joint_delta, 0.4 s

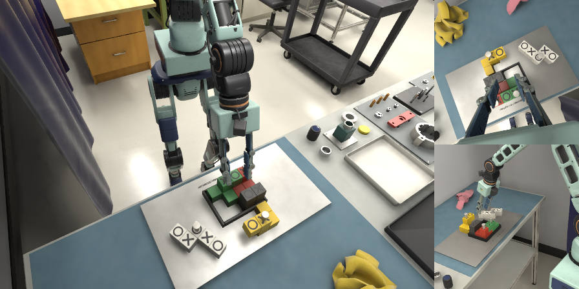R joints 16 31 14 100 -11 29 5, 628 -46 1018, 36 -1 -93, -2 -100 0, 42. Torso joints 410. Camera 929 -238 1546, -59 26 -77, 35 94 4

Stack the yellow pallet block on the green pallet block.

R580617628327502594240499
